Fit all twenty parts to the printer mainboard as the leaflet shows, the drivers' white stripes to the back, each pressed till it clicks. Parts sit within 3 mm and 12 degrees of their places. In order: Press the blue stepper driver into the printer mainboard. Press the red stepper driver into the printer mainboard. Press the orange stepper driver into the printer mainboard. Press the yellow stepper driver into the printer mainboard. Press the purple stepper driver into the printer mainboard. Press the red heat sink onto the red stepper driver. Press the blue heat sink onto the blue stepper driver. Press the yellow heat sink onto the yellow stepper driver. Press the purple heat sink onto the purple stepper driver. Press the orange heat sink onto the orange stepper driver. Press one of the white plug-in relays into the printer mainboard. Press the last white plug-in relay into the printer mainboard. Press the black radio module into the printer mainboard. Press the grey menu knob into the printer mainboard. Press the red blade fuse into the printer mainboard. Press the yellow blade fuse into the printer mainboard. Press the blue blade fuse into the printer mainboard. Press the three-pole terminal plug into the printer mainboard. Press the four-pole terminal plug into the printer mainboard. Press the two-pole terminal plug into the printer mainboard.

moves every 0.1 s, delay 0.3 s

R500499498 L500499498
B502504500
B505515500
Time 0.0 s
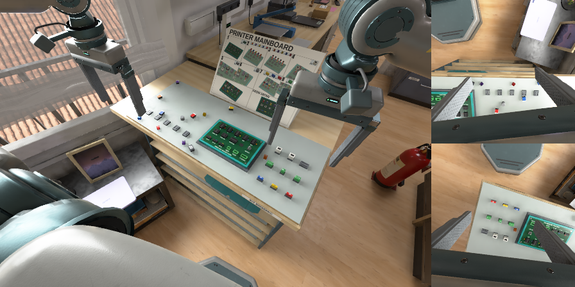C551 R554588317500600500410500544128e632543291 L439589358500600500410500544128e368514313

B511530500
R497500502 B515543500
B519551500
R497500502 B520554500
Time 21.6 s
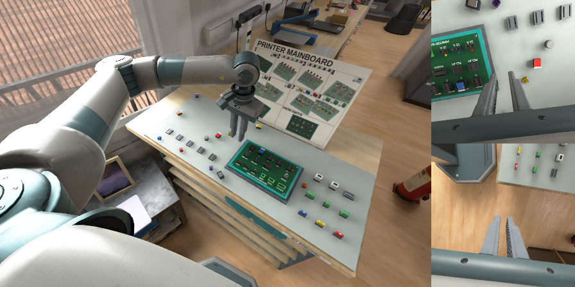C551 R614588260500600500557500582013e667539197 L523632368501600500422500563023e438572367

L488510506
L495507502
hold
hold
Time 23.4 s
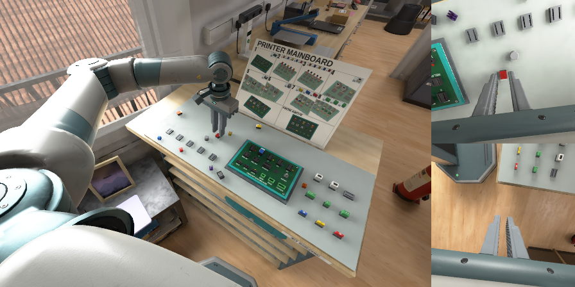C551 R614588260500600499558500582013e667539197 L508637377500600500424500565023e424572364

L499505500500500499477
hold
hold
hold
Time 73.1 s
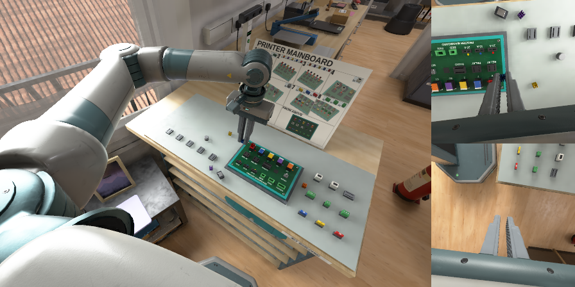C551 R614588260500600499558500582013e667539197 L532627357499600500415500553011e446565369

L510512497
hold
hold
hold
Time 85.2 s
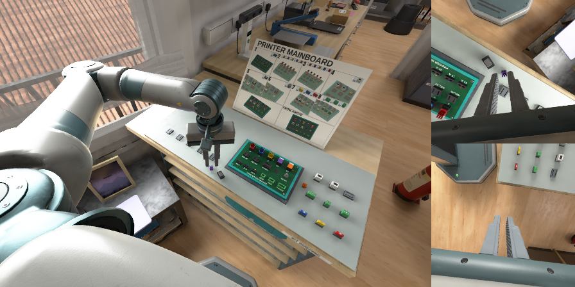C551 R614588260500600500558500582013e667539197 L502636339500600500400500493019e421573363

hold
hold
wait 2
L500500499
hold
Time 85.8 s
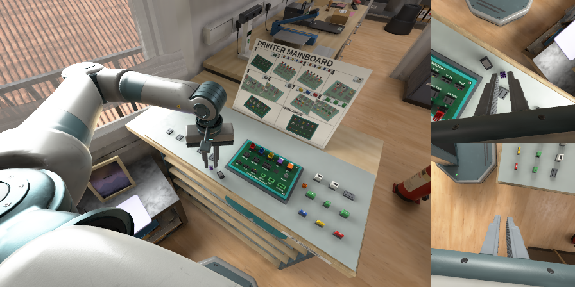C551 R614588260500600499558500582013e667539197 L501637339500600500400500493019e420574363

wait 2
L499504500500499500500
L499510501
L499515501
L499516501
L499512501
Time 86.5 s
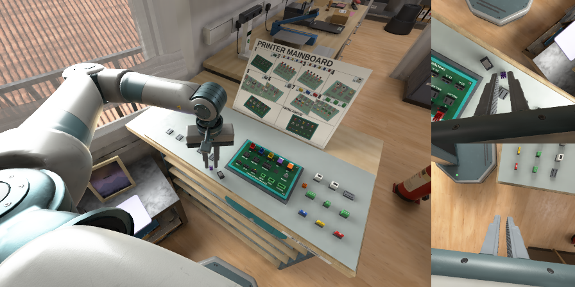C551 R614588260500600499558500582013e667539197 L502638339500600500400500492019e420574363

L499507500501500500481
hold
hold
hold
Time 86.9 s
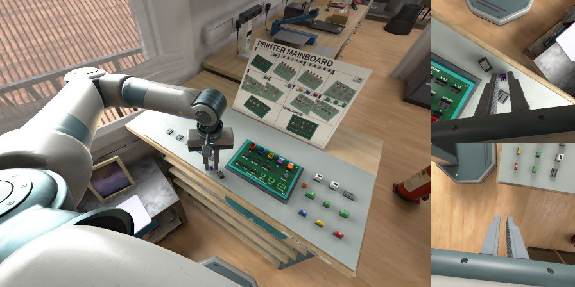C551 R614588260500600499558500582013e667539197 L502642340500600500400500492019e420577362

L499499499
L499495499
L500489499
L508479500500503500500
L518471501500506500500
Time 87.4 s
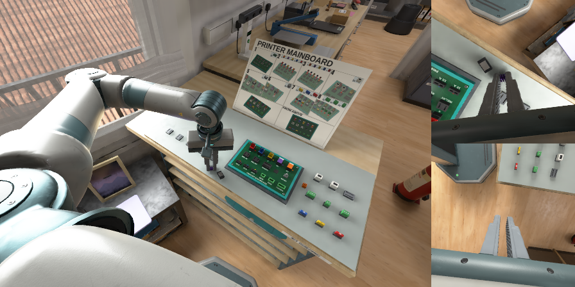C551 R614588260500600499558500582013e667539197 L502643340500600501400500492011e420578362

L538466502499513500500e544480516
L556465503500519500500
L571473503500524500500
L578482503500526500500
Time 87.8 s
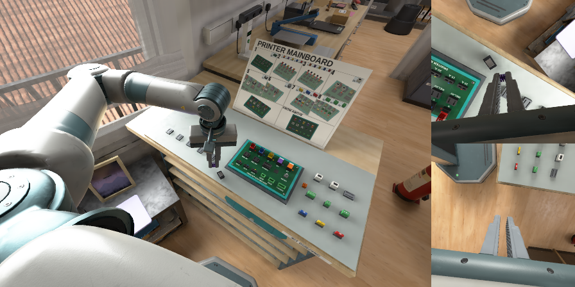C551 R614588260500600499558500582013e667539197 L505636340500600501400500496011e423575363

L582491503500527499500
L581496503500528499500
L580499503501528499500
L575501503501526499500
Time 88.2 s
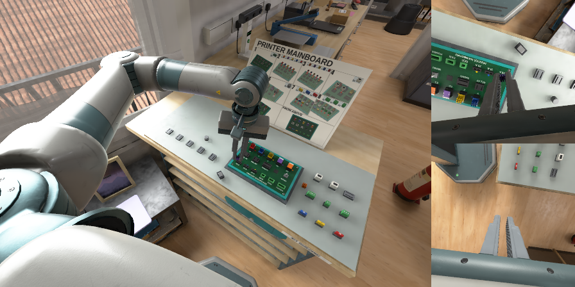C551 R614588260500600499558500582013e667539197 L527628341499600500402499521011e444570369

L561507502501521499500
L543512502501515498500
L524514501
L510511501
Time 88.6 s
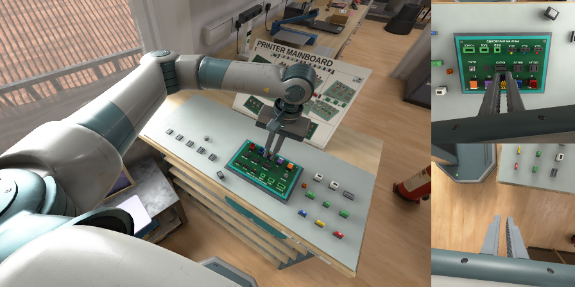C551 R614588260500600499558500582013e667539197 L552628342499600499413499549011e470568368

L502507500
hold
hold
hold
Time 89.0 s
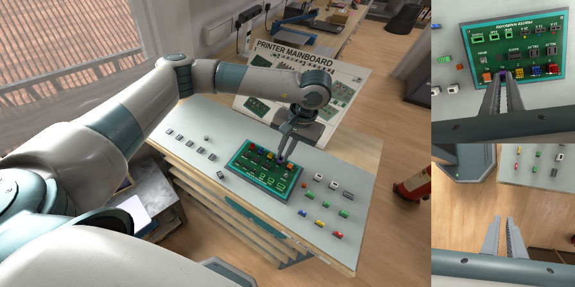C551 R614588260500600499558500582013e667539197 L561632343500600500418500558011e479570366

hold
hold
hold
hold
L498499500
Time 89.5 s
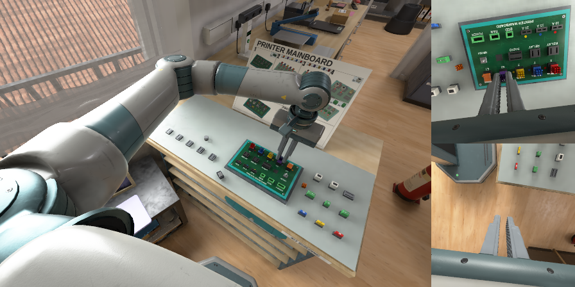C551 R614588260500600499558500582013e667539197 L561633343500600500418500558011e479571366

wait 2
L498501500500501500500
L498503501
L498504501
L499505500
L499506500
L499506499
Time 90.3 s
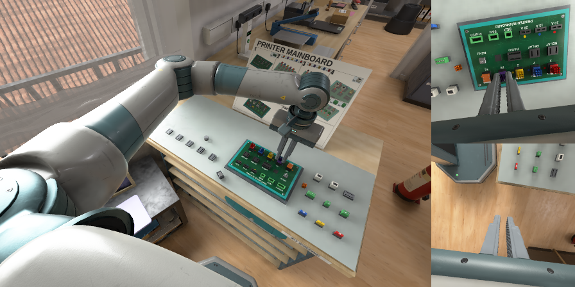C551 R614588260500600499558500582013e667539197 L561633343500600500419500558011e479571366

L498505500
hold
L498502500
L498500500
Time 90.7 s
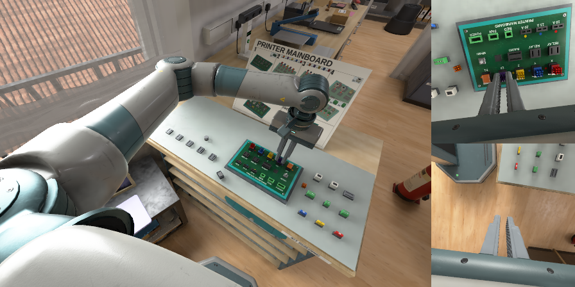C551 R614588260500600500558500582013e667539197 L561635343500600500419500558011e479572366

hold
hold
hold
L499499499
hold
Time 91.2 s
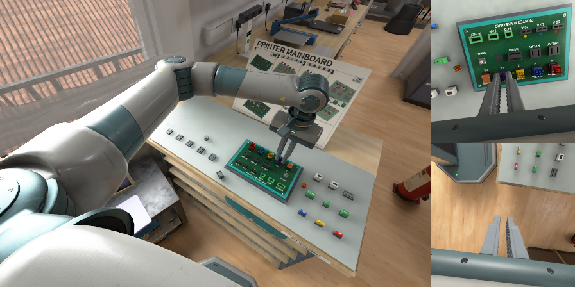C551 R614588260500600499558500582013e667539197 L561634343500600500419500558011e479571366

hold
hold
L498499500500500500514
L498499500500500500508
hold
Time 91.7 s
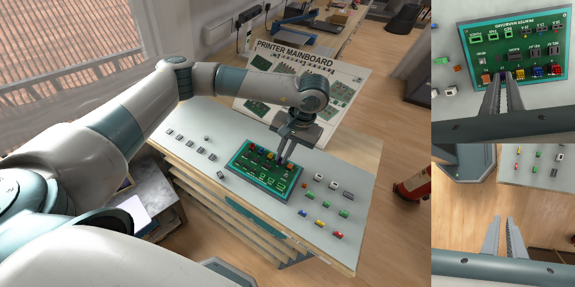C551 R614588260500600499558500582013e667539197 L561634343500600500419500558011e479571366

hold
L499498499
L499494500
L499490499
L500485498
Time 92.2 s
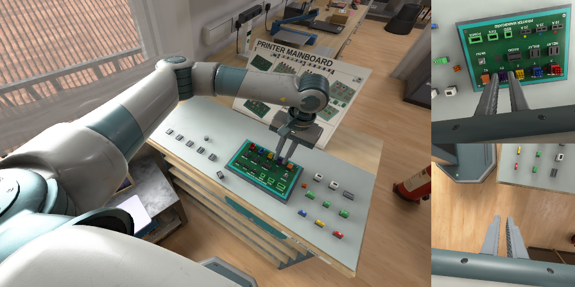C551 R614588260500600499558500582013e667539197 L561634343500600500419500558019e479571366

L505484492500499500500
L516488480500496500500
L527494466500493500500
L537501454500491500500
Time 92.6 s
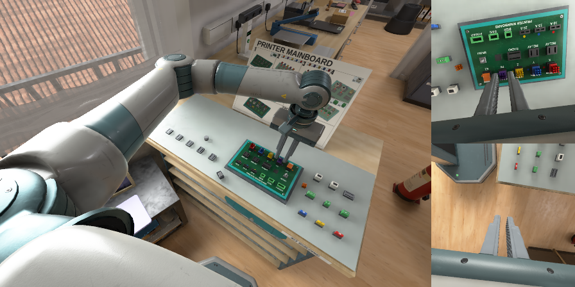C551 R614588260500600499558500582013e667539197 L561632343500600500419500558019e479570366

L540508451500490500500
L533515458500492500500
L523519470500494499500
L512517484
